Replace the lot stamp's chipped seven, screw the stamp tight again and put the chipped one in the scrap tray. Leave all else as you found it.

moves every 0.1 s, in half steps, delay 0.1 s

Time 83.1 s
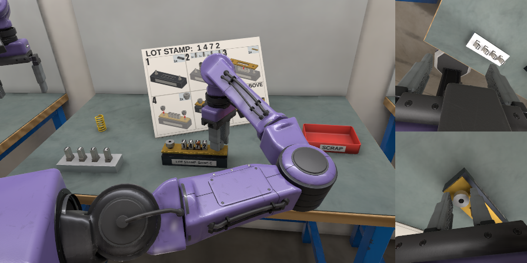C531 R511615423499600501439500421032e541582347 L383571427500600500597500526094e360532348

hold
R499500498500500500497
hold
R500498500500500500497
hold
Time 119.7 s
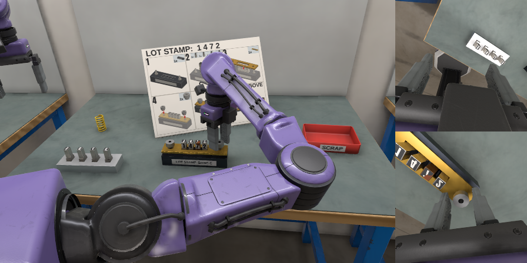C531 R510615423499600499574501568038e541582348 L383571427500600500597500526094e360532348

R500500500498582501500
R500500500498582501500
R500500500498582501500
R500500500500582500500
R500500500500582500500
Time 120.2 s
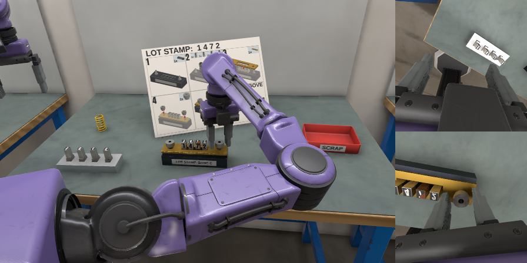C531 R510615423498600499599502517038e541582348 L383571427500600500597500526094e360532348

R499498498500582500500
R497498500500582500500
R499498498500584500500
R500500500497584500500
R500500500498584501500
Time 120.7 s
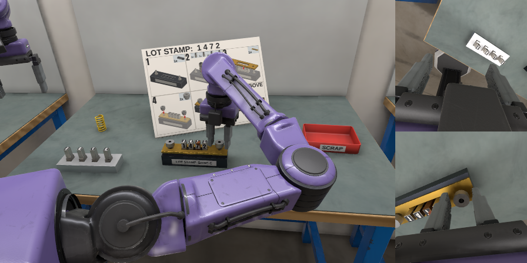C531 R510615423498600500592502460038e541582347 L383571427500600500597500526094e360532348

R500500500498582501500
R500500500500582500500
R500500500500582500500
R500500500500582500500
R500500500498582501500
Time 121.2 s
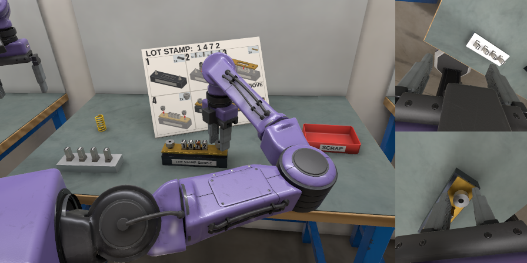C531 R510615423498600501554502416038e541582347 L383571427500600500597500526094e360532348

R500500500498582501500
R500500500498582501500
R500498500500582500500
R500498500499582498500
R500498500499584498500
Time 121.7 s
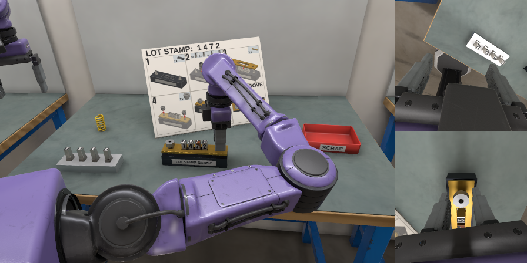C531 R510615423498600501500501400038e541582347 L383571427500600500597500526094e360532348

R500500500498584501500
R500500500498584501500
R500500500498568501500
R500500500500544500500
hold
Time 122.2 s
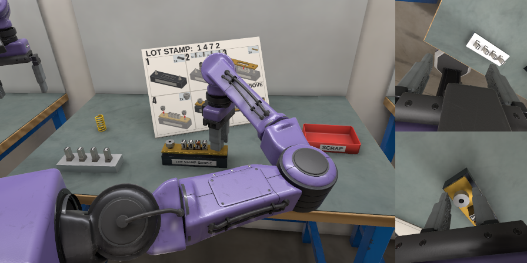C531 R511615423499600501445500416038e541582347 L383571427500600500597500526094e360532348

hold
hold
hold
R499500498
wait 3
R500498500500500500497
hold
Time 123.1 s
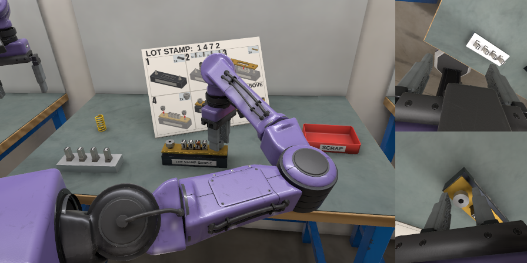C531 R510615423499600502438501422038e541582347 L383571427500600500597500526094e360532348

hold
R500500500500500500497
hold
R500500500500500500497
hold
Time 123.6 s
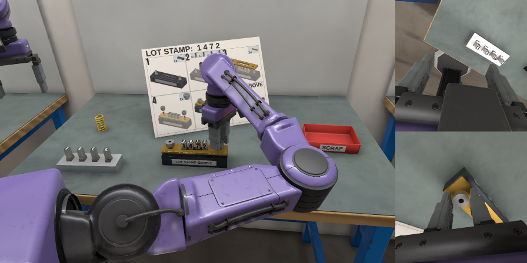C531 R510615423499600502438501422032e541582347 L383571427500600500597500526094e360532348

R499500498500500500497
hold
R499500498500500500497
hold
R500500500500500500497
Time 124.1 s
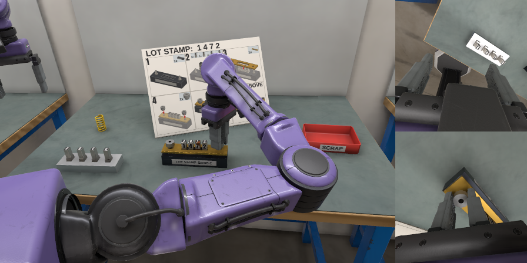C531 R510615423499600502438501422024e541582347 L383571427500600500597500526094e360532348

hold
R500500500500500500497
R500500500500500500497
R500500500500500500497
R500500500500500500497
R500500500500500500497
R500500500500500500497
R500500500500500500497
R500500500500500500497
R500500500500500500497
R500500500500500500497
R500500500500500500497
R500500500500500500497
R500500500500500500497
R500500500500500500497
R500500500500500500497
R500500500500500500497
R500500500500500500497
R500500500500500500497
R500500500500500500497
R500500500500500500497
R500500500500500500497
R500500500500500500497
R500500500500500500497
R500500500500494500497
R500500500500466500497
R500500500500434500500
R500500500502408499500
R500500500502398499500
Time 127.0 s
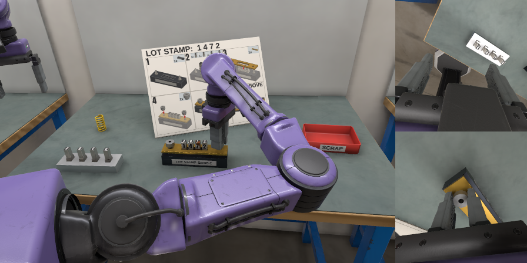C531 R510615423499600501450501413024e541582347 L382571427500600500597500526094e360532348

R500500500502396499500
R499500498500394500500
R499500498500394500500
R500500500500394500500
R500500500502394499500
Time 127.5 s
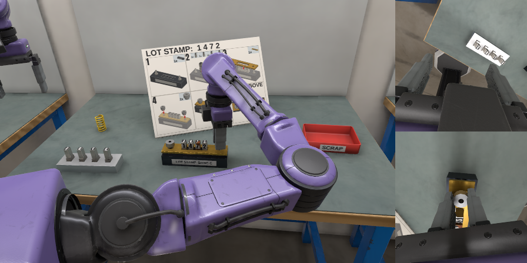C531 R510615423498600501513501401024e541582347 L382571427500600500597500526094e360532348

R500498500502394499500
R499498498503392500500
R500498500501392502500
R500500500500394500500
R500500500502394499500
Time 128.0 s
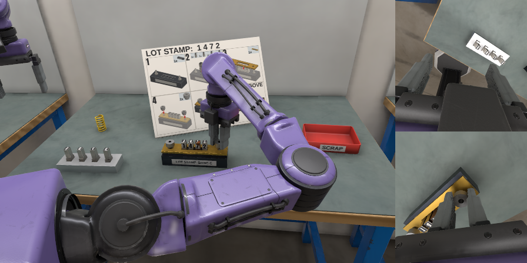C531 R510615423498600500582502442024e541582347 L383571427500600500597500526094e360532348

R499500498502394499500
R499498498502394499500
R500498500500394500500
R500498500500394500500
R500500500500394500500
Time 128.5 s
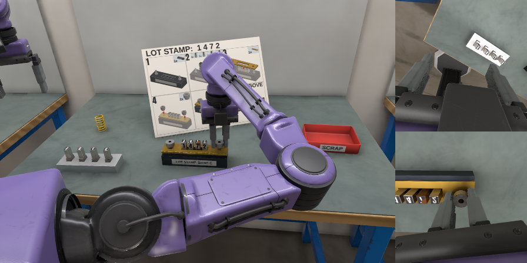C531 R510615423499600499599501513024e541582348 L383571427500600500597500526094e360532348

R500500500502394499500
R500500500503398500500
R500498500501426502500
R499498498500458500500
hold
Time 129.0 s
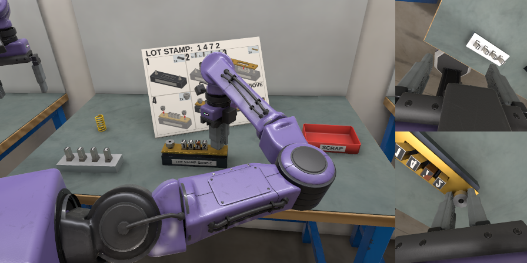C531 R510615423499600500567501574024e541582348 L383571427500600500597500526094e360532348

hold
R500500500
R500500500500500500497
R500500500500500500497
R500500500500500500497
R500498500500500500497
R500498500500500500497
R499496498500500500497
R499496498500500500497
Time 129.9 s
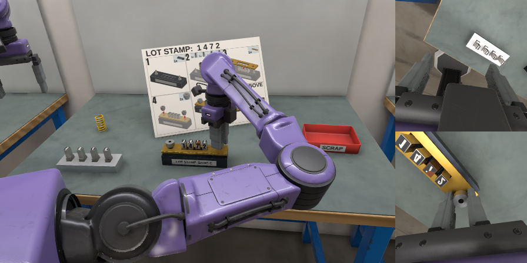C531 R510615423500600499562501579024e541582348 L383571427500600500597500526094e360532348

R499496498500500500497
R500496500500500500497
R500496500500500500497
hold
hold
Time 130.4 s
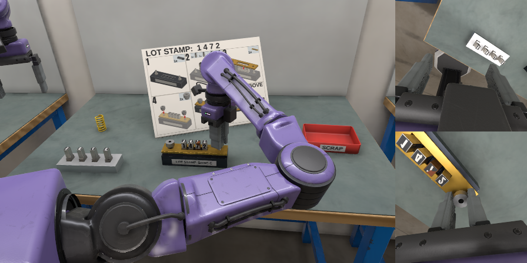C531 R510614423500600499562501579024e541581348 L383571427500600500597500526094e360532348

R500498500
R500496500
hold
hold
R500498500500500500497
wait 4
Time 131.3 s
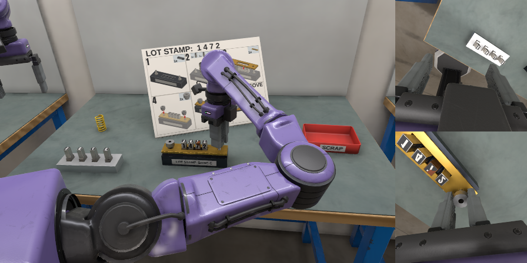C531 R510614423500600499562501579024e541581348 L383571427500600500597500526094e360532348

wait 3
R499488498502500499490
R499478498
R504474499
R512476498500504500500
R530484496500508500500
R546490490500514500500
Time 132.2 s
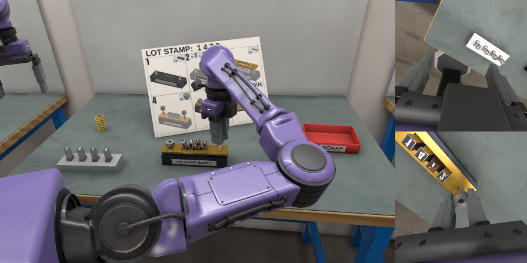C531 R511610422500600500562500579023e541581348 L382571427500600500597500526094e360532348

R558496489500518500500
R558500489500520500500
R556510490500524500500
R553520492500526500500
R549532493499524498500
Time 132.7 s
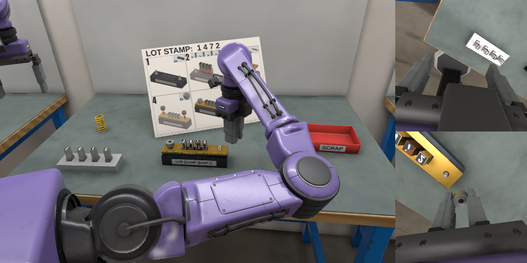C531 R521609421500600500571500571023e542585345 L383571427500600500597500526094e360532348

R539540494499520498500
R526544497500514500500
R513546497
R504548499502504499500
R500550500
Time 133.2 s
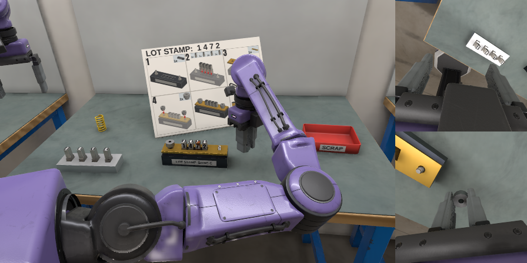C531 R529617420500600500579500561023e542590341 L383571427500600500597500526094e360532348

R498544501
R498536501
hold
hold
R499502498
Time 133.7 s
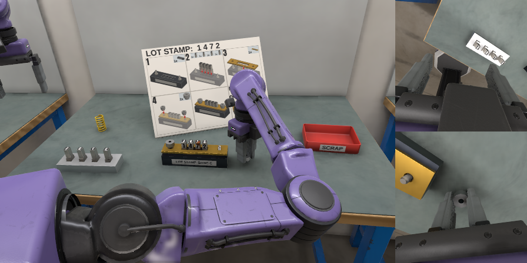C531 R529626420500600500580500560023e542593340 L383571427500600500597500526094e360532348

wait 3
R500500500
R500502500
R500504500
R500506500
R500506500
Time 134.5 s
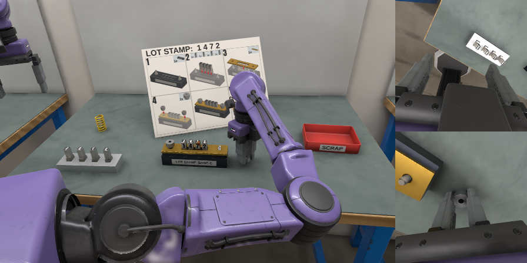C531 R529626420500600500580500560023e542594340 L383571427500600500597500526094e360532348

R500506500
R500506500
R500506500
R500506500
R500500500
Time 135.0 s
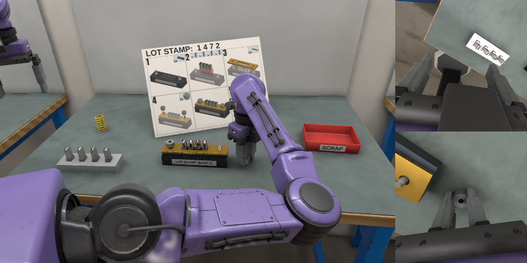C531 R529628420500600500580500560023e542594339 L383571427500600500597500526094e360532348

hold
hold
hold
hold
hold
R500500500500500500515
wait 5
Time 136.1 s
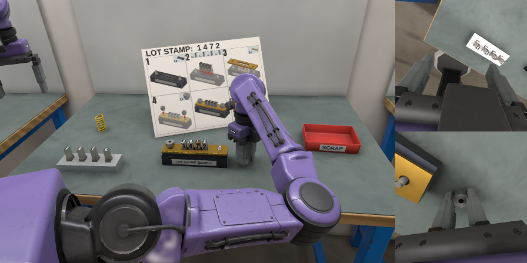C531 R529628420500600500580500560023e542594340 L382571427500600500597500526094e360532348

hold
hold
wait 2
R499484498
R497466500
R496446498500502503500
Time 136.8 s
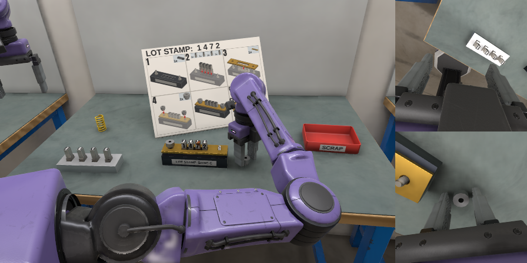C531 R529627420500600500580500560038e542594340 L383571427500600500597500526094e360532348

R494438499500504503500
R491434502500514500500
R487436503500524500500
R484442506500536500500
R481450505500544500500
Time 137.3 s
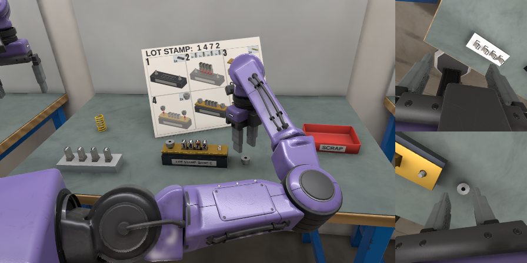C531 R527614420500600501585500553038e542589342 L383571427500600500597500526094e360532348

R479462507500548500500
R478472505500548500500
R477480506498546501500
R475486505498542501500
R474492506500540500500
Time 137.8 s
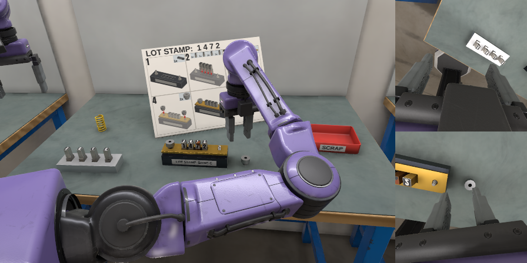C531 R523608421499600500597501523038e542584345 L383571427500600500597500526094e360532348

R473494504500540500500
R473494504500540500500
R471494503500540500500
R470494504500540500500
R467496504500538500500
